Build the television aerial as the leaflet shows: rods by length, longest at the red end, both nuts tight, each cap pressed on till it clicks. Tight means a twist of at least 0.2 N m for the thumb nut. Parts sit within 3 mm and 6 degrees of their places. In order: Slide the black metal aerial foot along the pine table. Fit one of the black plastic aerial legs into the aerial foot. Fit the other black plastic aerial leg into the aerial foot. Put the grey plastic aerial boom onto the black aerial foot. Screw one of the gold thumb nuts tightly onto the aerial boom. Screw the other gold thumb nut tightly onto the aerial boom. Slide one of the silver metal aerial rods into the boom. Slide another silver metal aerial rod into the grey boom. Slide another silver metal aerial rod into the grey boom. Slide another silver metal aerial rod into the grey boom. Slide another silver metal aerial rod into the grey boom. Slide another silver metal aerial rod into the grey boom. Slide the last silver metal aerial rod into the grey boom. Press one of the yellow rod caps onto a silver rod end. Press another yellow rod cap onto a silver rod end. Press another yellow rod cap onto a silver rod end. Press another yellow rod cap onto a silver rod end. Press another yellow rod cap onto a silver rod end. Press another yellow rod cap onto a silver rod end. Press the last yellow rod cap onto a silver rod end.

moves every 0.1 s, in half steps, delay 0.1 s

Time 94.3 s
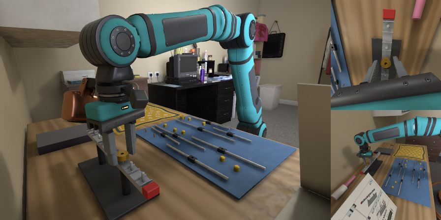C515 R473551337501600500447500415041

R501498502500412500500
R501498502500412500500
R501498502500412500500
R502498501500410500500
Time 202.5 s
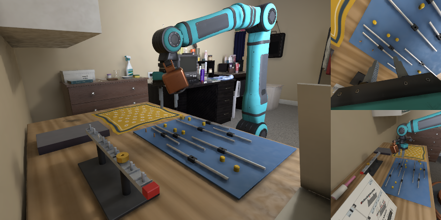C515 R501543414500600499600500503041

R531502593502446501500
R534502594502448501500
R536504596500448500500
R539504597500448500500
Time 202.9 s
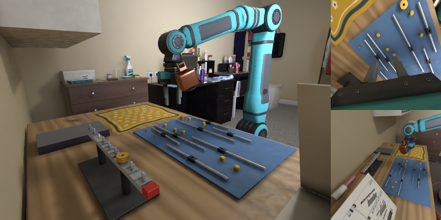C515 R505543427500600499595500530041

R540506603502448499500
R541508611502448499500
R543516619502448499500
R540540618502454499500
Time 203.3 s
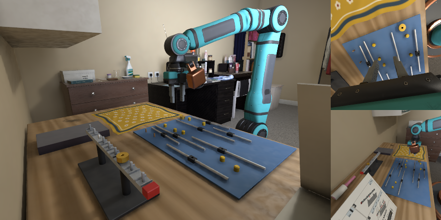C515 R511544442500600499584501555041

R538562610502464499500
R531582593502476501500
R524588574
R519574553
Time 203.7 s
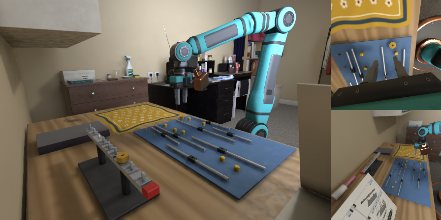C515 R516552459500600499570500572041

R512554536
R508532521500500500500
hold
hold
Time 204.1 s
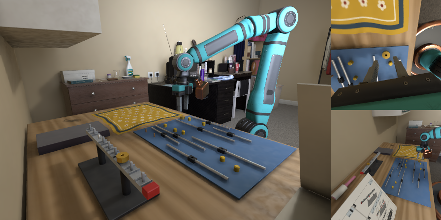C515 R518562466500600500568500573041

hold
hold
R501502502
R501510502
R499522502
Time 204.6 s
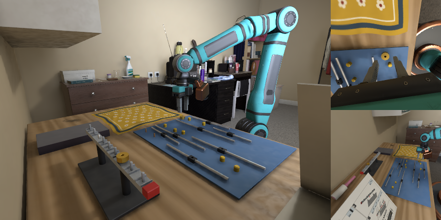C515 R519563466500600500568500573041

R499532502
R497542503
R499544502
R498538501
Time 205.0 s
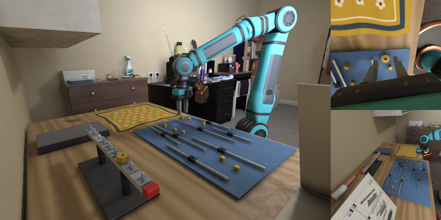C515 R518567466500600500568500573041

R500528500
hold
hold
hold
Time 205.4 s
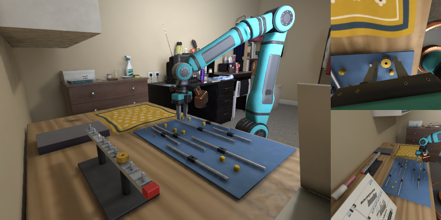C515 R518572466500600500568500573041

hold
hold
R502498499500500500460
hold
hold
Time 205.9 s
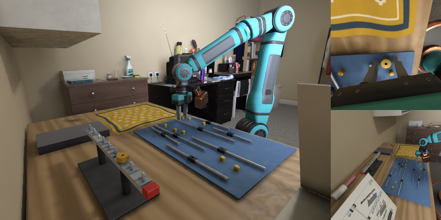C515 R518573466500600500568500573038

hold
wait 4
R502488501
R502474501
R502448501
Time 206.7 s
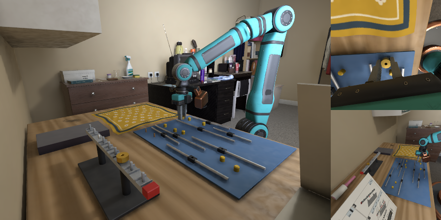C515 R518572466500600500568500573024

R504422499
R499396496
R493382489
R477384469
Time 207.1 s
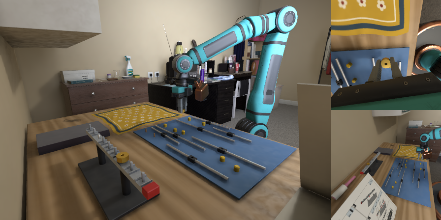C515 R518561466500600500568500573024

R460398445
R443422418
R432448400
R425468392
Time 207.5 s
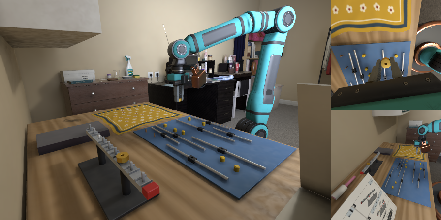C515 R512547458500600500568500573024

R424478388
R423484384
R422486382
R420490381
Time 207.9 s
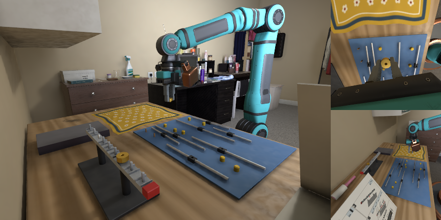C515 R500543442500600500568499573024

R420492381
R420494381
R422494382
R425494384
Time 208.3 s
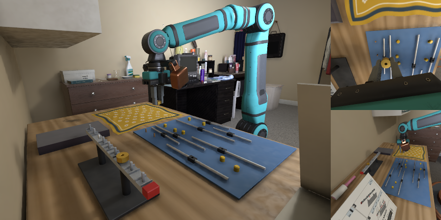C515 R488542424500600500568499573024

R427492383
R425492384
R423492384
R422492387
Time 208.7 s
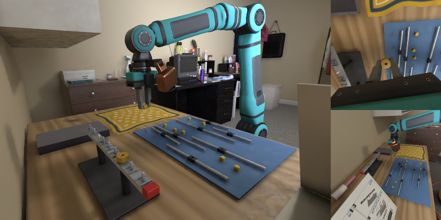C515 R476542406500600500568500573024

R422492387
R421492385
R419492385
R421492385
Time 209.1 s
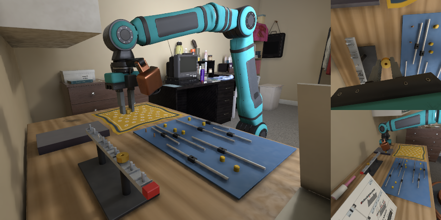C515 R464541389500600500568500573024

R424494388
R435508399
R448524417
R466534445
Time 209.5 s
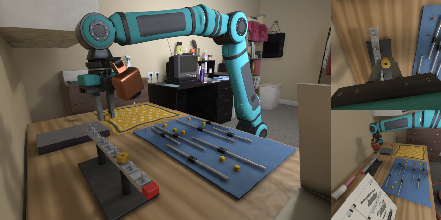C515 R452541373500600500568500573024

R481532470
R494522487
hold
hold
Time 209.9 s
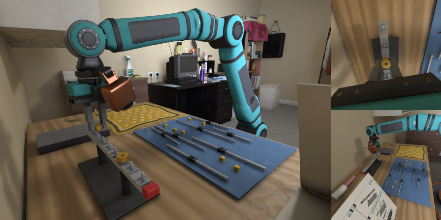C515 R449546368500600500568500573024

hold
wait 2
R501500502
R501502504
R501506504
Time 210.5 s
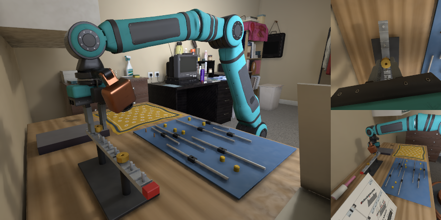C515 R449547368500600500568500573024

R501506504
R502506501
R502504501
R502504499
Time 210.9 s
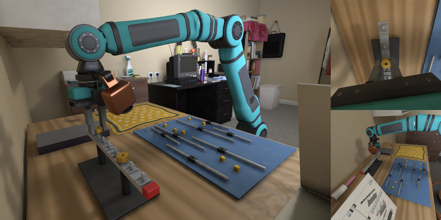C515 R449548368500600500568500573024

R504502501
R504504501
hold
R502502501
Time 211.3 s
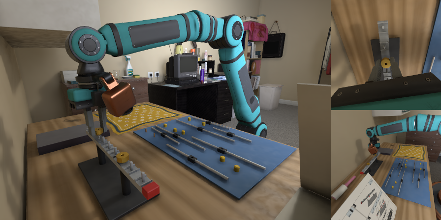C515 R449549368500600500568500573024

R502502499
R502504499
R502506499
R502506501
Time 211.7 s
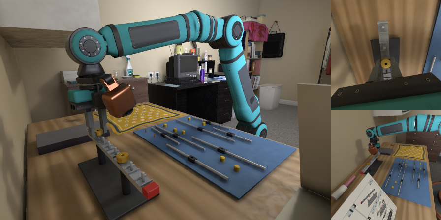C515 R449550368500600500568500573024

R502504501
R502502501
R502502499
R502496499
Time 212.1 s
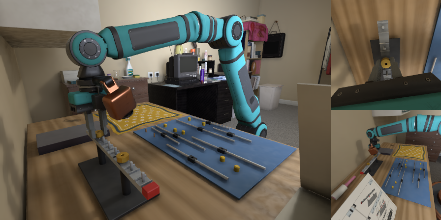C515 R449551368500600500568500573024

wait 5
R504496499500506500500
R504498499500524500500
R504500499500546500500
R504502499500570500500
R504504499500588500500
